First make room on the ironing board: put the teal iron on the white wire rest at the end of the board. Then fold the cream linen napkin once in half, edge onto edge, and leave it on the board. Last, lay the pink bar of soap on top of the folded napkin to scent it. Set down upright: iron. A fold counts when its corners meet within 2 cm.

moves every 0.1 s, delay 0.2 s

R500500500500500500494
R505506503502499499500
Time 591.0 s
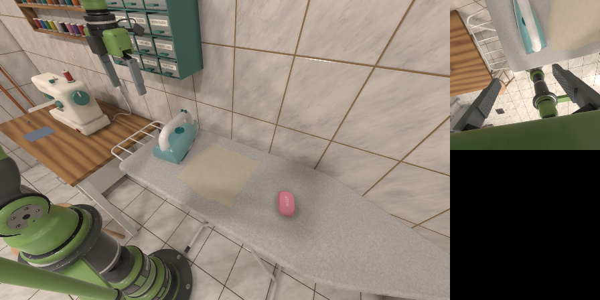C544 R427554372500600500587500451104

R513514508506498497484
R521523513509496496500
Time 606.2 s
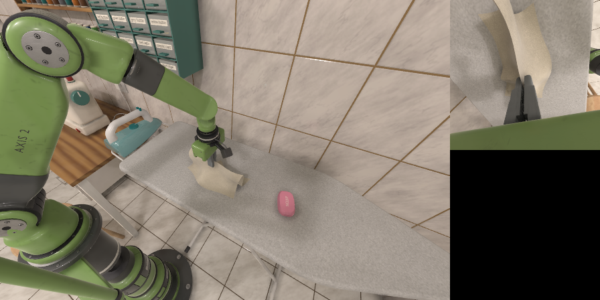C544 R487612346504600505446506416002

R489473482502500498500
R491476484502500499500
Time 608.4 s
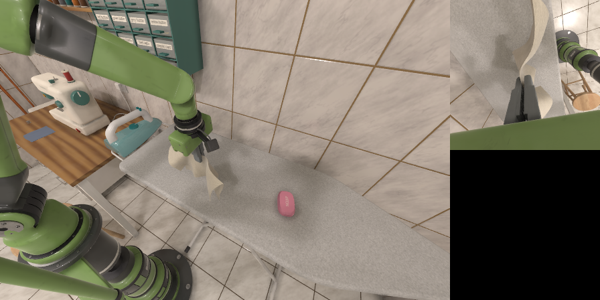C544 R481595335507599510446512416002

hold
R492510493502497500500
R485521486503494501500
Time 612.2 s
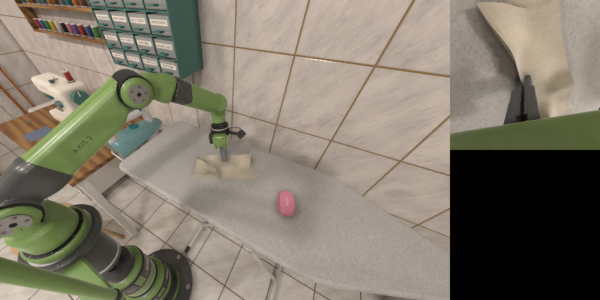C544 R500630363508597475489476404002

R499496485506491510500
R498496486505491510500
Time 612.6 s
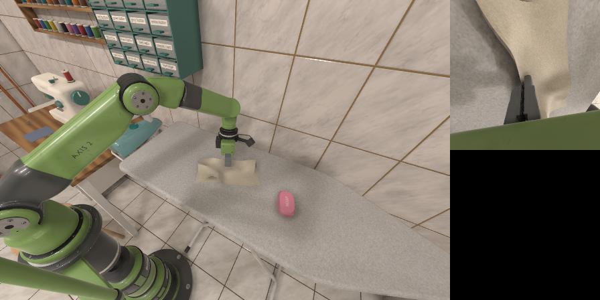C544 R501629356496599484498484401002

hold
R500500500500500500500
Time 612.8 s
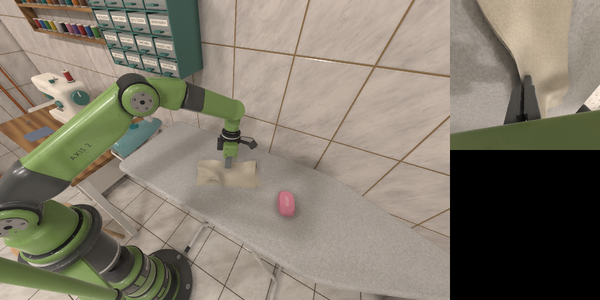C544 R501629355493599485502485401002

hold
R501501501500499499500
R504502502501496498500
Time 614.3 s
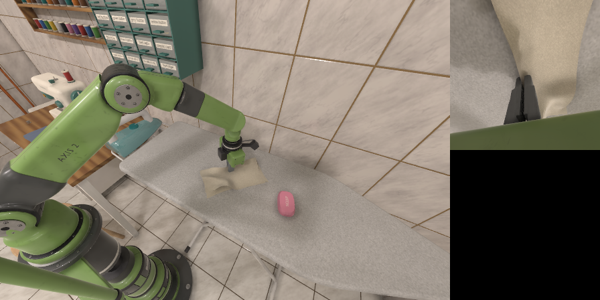C544 R504629352493600503545506411002

R500500499500499501500
hold
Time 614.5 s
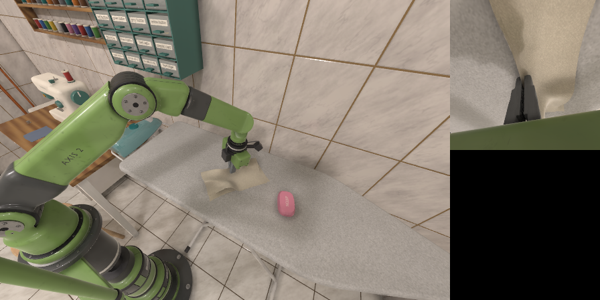C544 R505629351490599504547508412002

hold
R501504500499500497500
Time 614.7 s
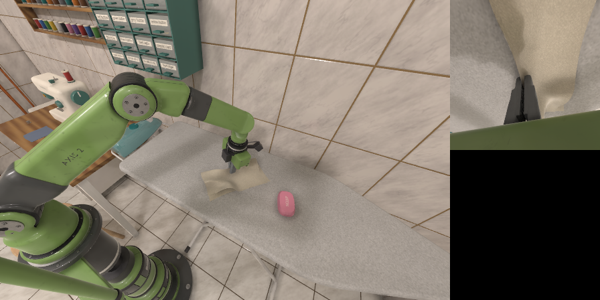C544 R505629350490599503548508412002

R501507500498501495519
R501504500
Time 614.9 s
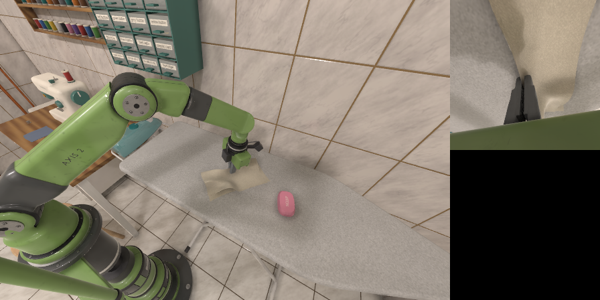C544 R505629350491600503548507412002

R501498500499500498521
R500496499
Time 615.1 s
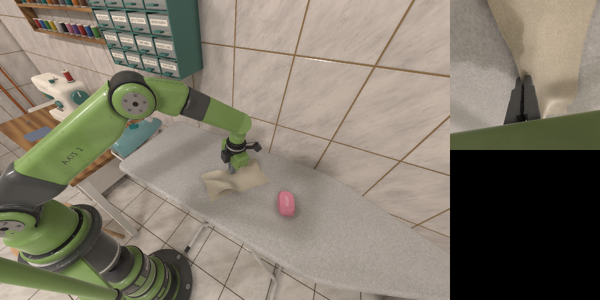C544 R505631350494600502547504412007

R499495500500500500504
R500490500500500500500
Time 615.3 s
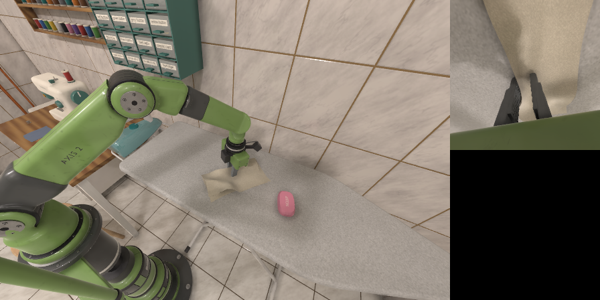C544 R505630350495600501547503412023

R501484500500500498500
R500477500500500497500
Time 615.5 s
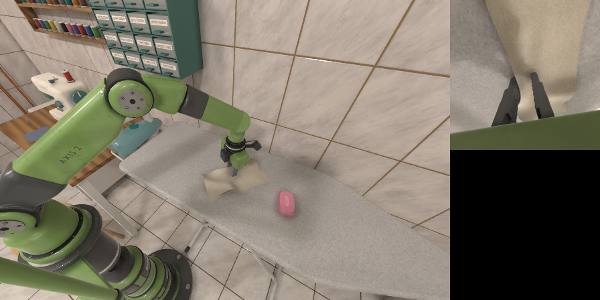C544 R505628350495600501547503412023

R500474500499500497500
R500475500499500498503
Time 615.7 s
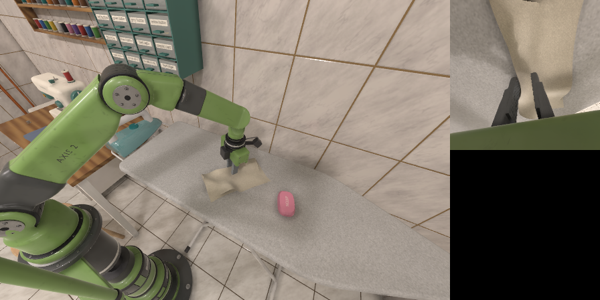C544 R505623350497600501547502412023

R500481500499500498500
R501489500
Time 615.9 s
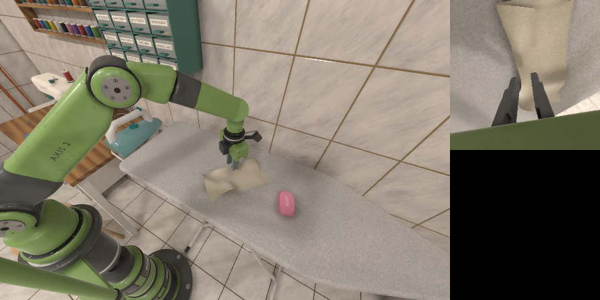C544 R505618350499600500547501412027

hold
hold
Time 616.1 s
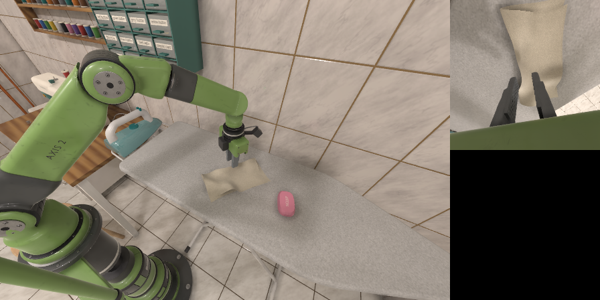C544 R505615350500600500547500412026

hold
R508500493502495499505
R517500485503490497512
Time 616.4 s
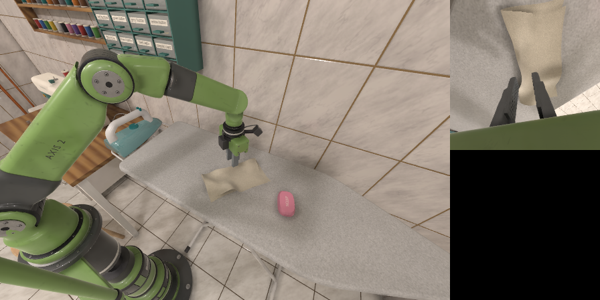C544 R505615350500600500547500412026

R524500479504486495500
R527499477504484495518
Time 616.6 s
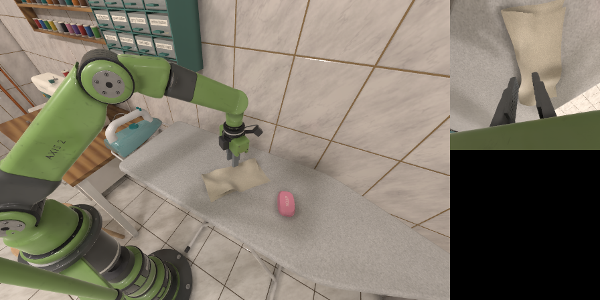C544 R508615348501600502551501414026

R528499476504484495500
R528499477505484495507
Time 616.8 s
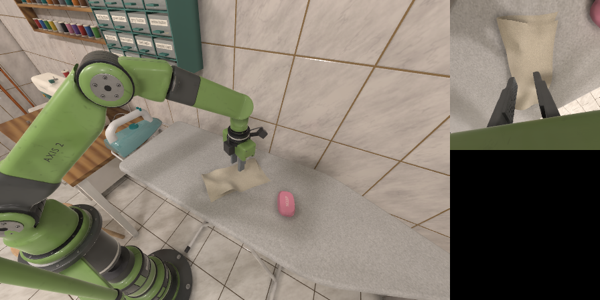C544 R513615344505600505560501420043

R528500476505484494500
R527499477504484494508
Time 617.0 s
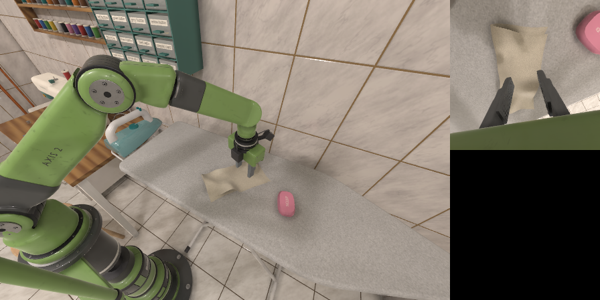C544 R519615339507599509569501428048

R527499477504484495500
R527499477504484495508
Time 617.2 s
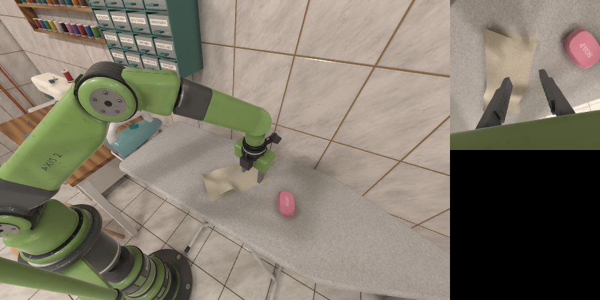C544 R524615334510599513577501437055

R527500476504483494500
R527499477504483494507
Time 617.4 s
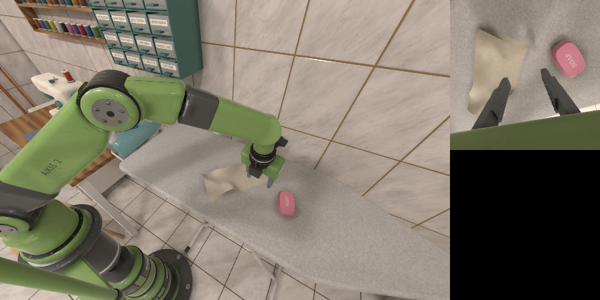C544 R530614329511598518584500446062

R527499477505484495500
R525499479504485495504
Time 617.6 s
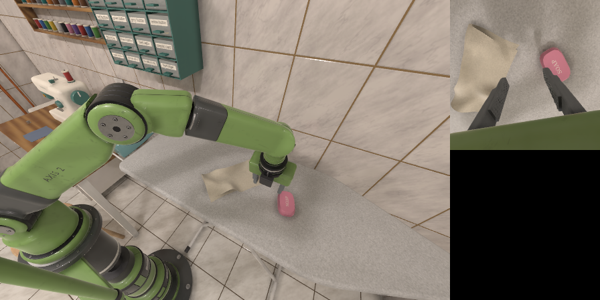C544 R536614324513597522590497457070

R522499481504487495500
R517499485503490496500
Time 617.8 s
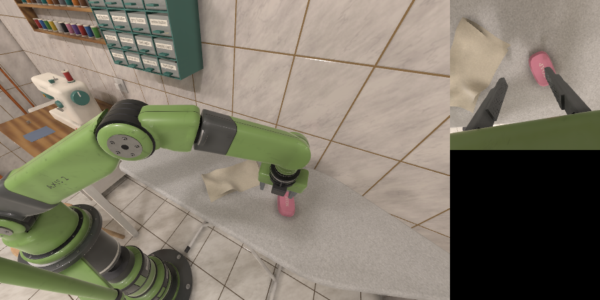C544 R541614319514595527594496467076

R510500491502494498500
hold
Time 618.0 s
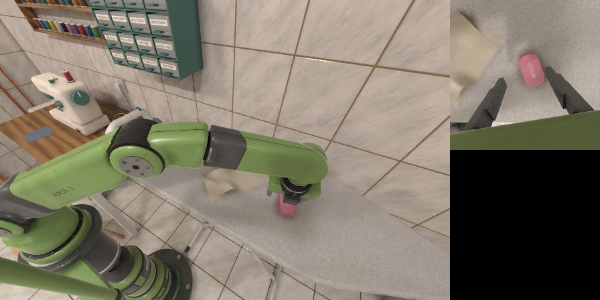C544 R546614316514594531597493476077

hold
hold
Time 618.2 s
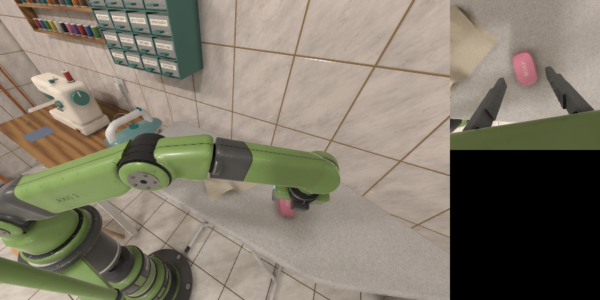C544 R547614314514594532598492480077

R501510504
R503520507500501500497
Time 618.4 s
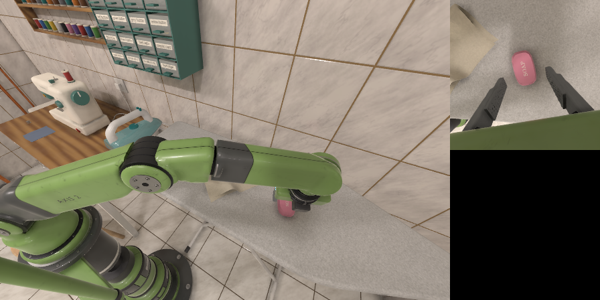C544 R547614314514594532598492480077

R503526509
R504523508
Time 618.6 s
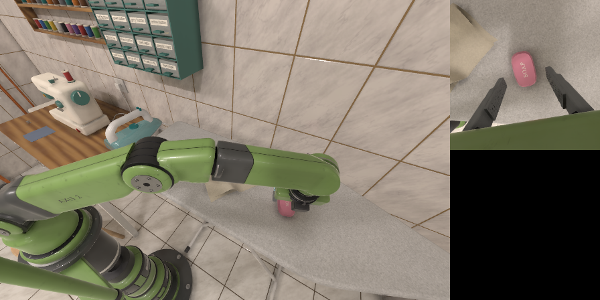C544 R548618316514594532598493479077

R503519507
R502515505500501500478
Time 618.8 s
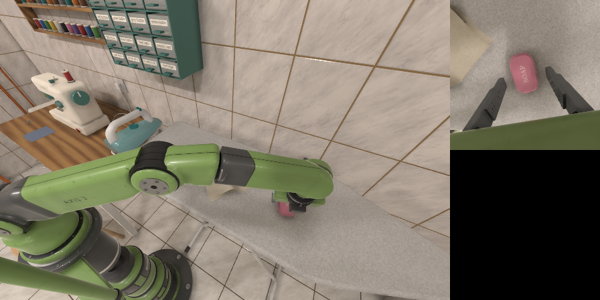C544 R549623317514594532597493479074

R501510504
R501506502
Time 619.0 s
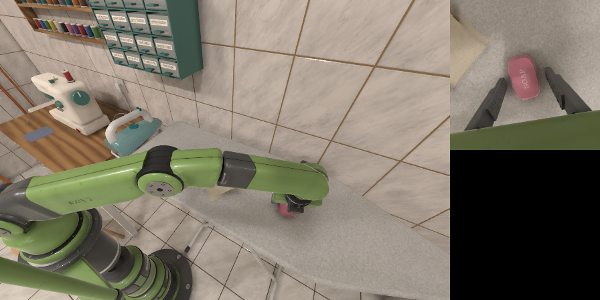C544 R549626318514594532597493478067

hold
R500501500
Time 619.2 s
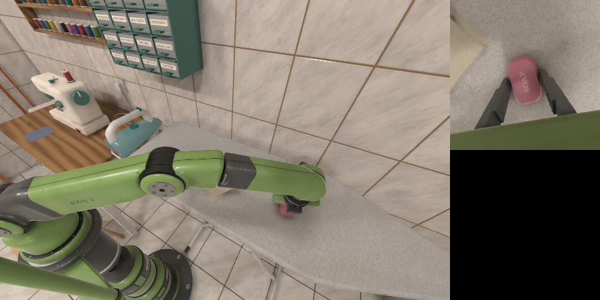C544 R549627319514594532597493478053

R500501500
R500501500500500500490
R500501500500500500490
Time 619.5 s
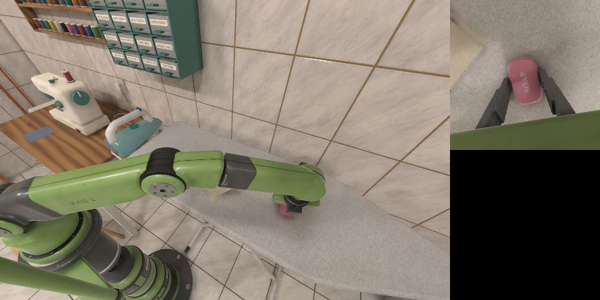C544 R549628319514594532597493478053

R500501500500500500490
hold
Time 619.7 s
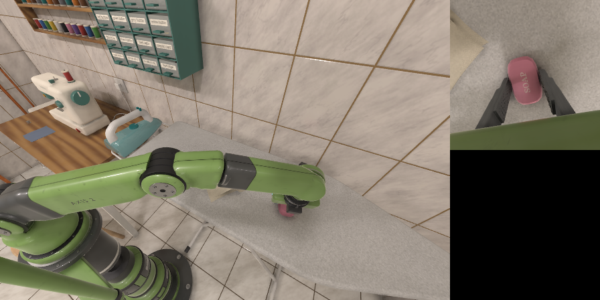C544 R549628319514594532597493478052

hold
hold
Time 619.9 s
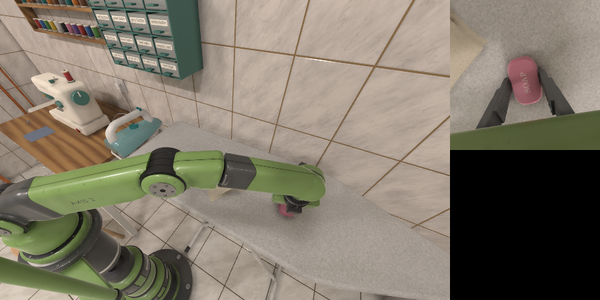C544 R549628319514594532597493478052

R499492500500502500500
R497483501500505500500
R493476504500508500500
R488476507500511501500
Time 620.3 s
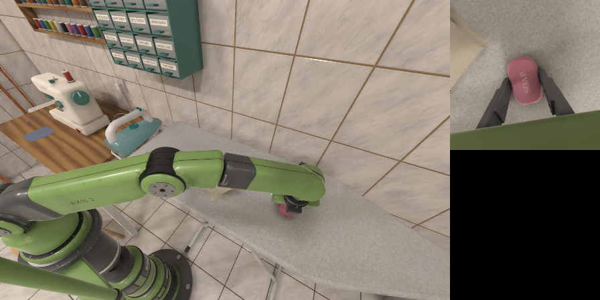C544 R549626319515594532597493476052

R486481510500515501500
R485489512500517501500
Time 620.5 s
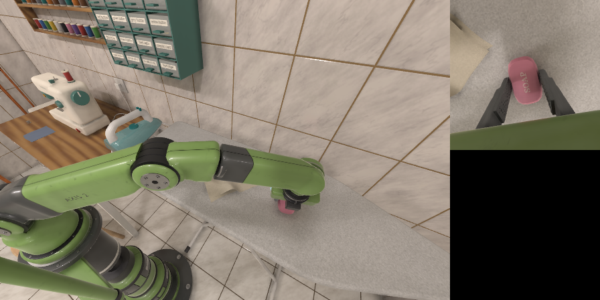C544 R547621320517594531595493470052

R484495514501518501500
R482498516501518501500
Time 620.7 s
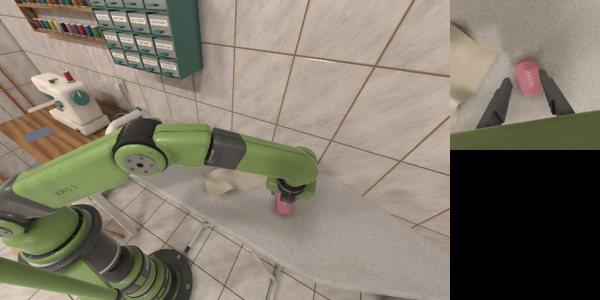C544 R544617322520594529591493459052

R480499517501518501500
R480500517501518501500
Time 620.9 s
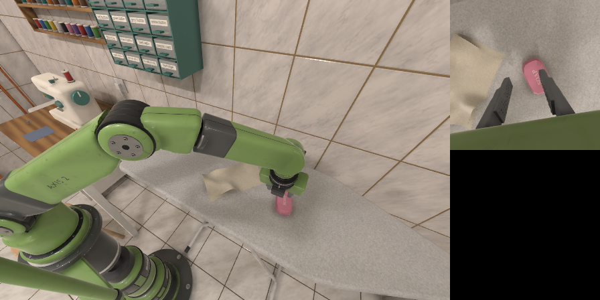C544 R541616325523594527585494447052

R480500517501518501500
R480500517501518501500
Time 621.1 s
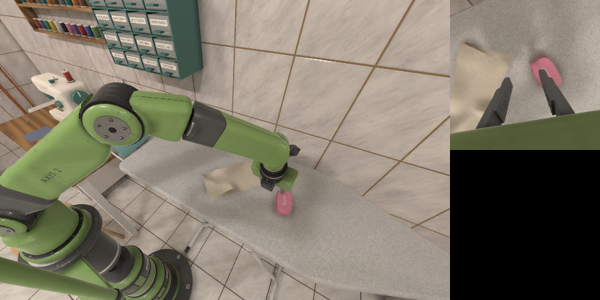C544 R536616329526594524577495436052

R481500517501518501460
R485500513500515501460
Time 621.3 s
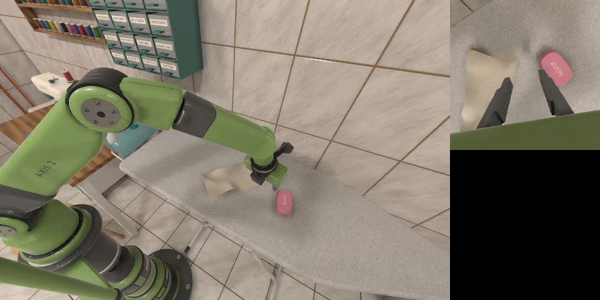C544 R532616332528594521568496427043

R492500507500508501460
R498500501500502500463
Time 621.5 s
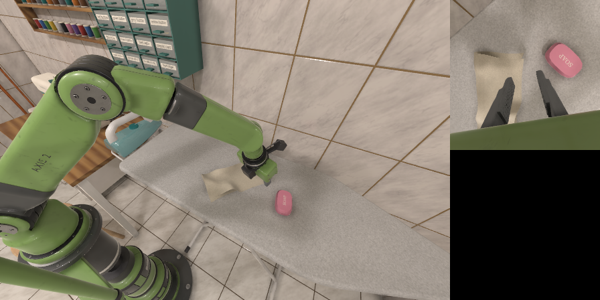C544 R528616336530594518558497419041

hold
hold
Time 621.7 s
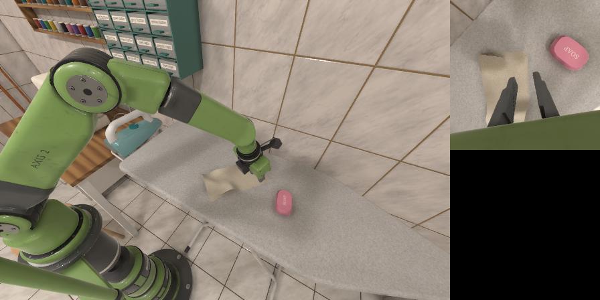C544 R527616337531594516555497416017

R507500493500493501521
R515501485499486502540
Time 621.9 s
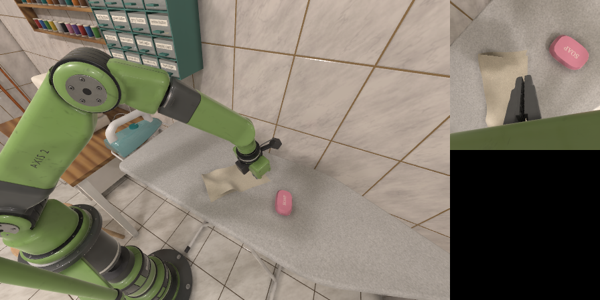C544 R527616337531594516555496416000

R519501480499483502540
R519501481499482502540
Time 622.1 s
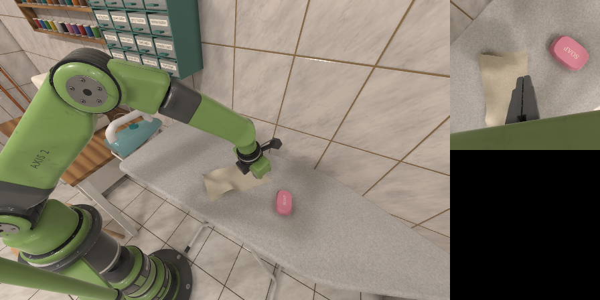C544 R529616335529594518560497420001

R520501480499482502540
R520501480499481502540
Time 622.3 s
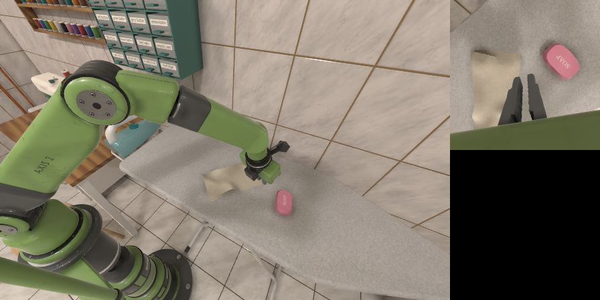C544 R533617331525595521570497428026

R520501479499481502531
R519501480498482502500
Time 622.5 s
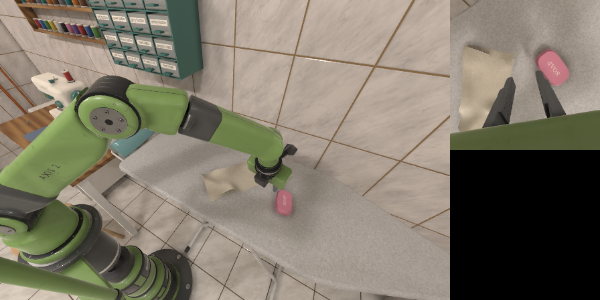C544 R537617326520595523579498438054

R518501481499483502500
R515500484499486501500
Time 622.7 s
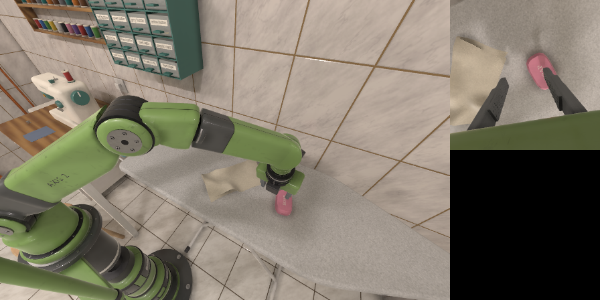C544 R542617322516596525587499450078

R509500490499491501500
R504500497500497500500
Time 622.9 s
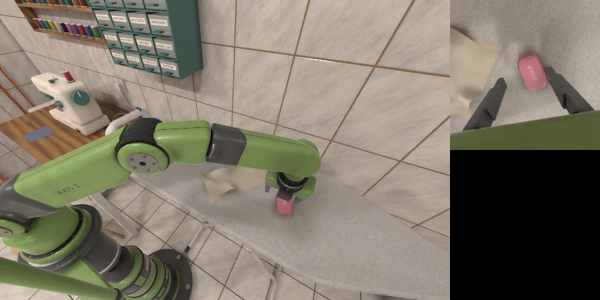C544 R545617318511596526592500461078

hold
hold
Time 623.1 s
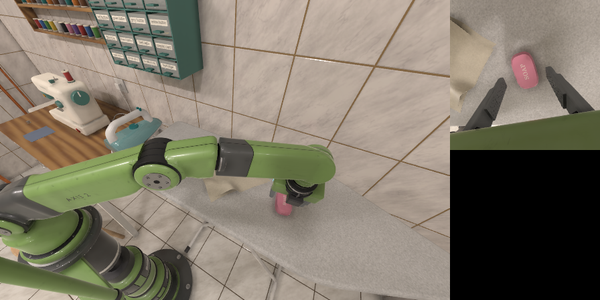C544 R546617317509596526594500466078

hold
hold
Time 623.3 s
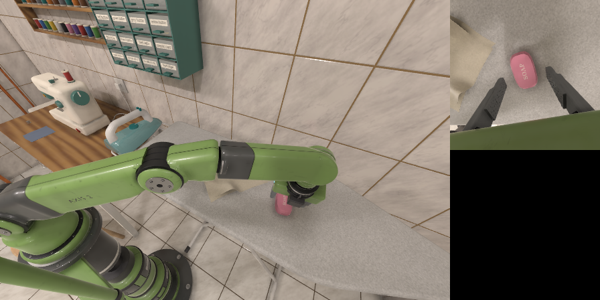C544 R547617316510596526594500465078

R500508503500499500497
R501517505500498500496
R501522506500497500500
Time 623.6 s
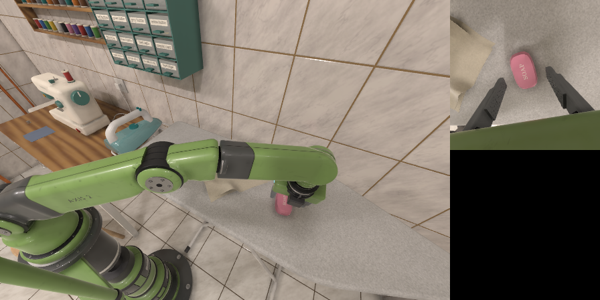C544 R547617317510596526594500465078

R502520506500497500500
R501517505
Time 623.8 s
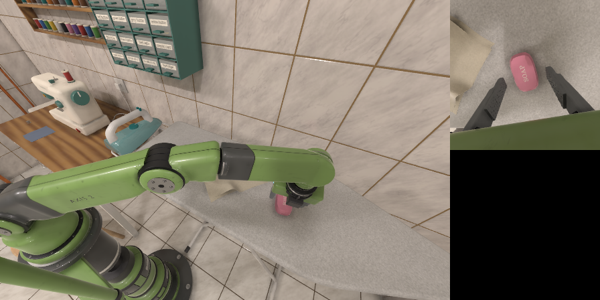C544 R547622318509596526594500467076

R501513504500499500478
R501508502
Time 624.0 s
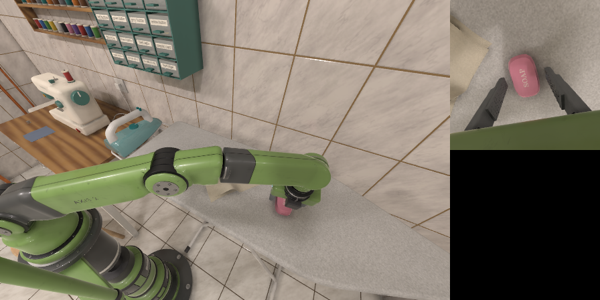C544 R547626319508596526595500469074

R501505501
hold
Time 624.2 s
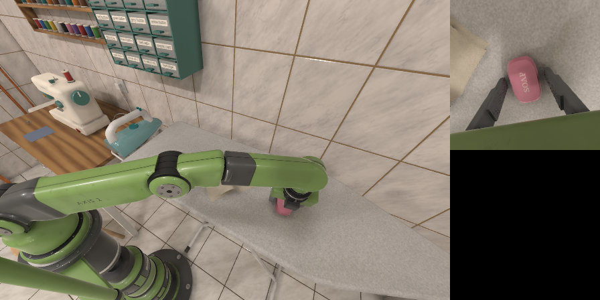C544 R547628320508596526595500470061

R500502500
R500501500500500500490
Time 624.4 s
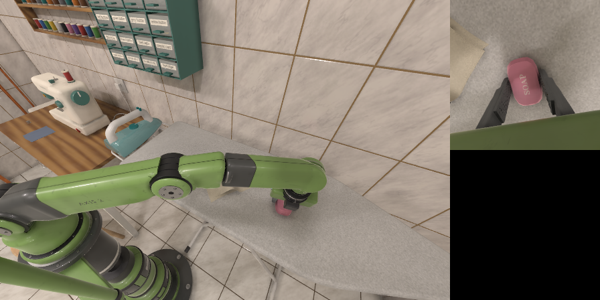C544 R547629320508596526595500470052

R500500500500500500460
R500500500500500500490
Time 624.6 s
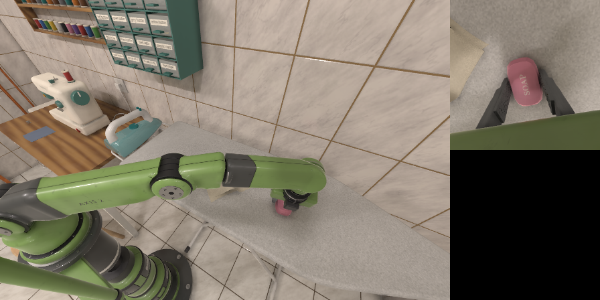C544 R547629320508596526595500470052

R500500500500500500490
R500500500500500500490
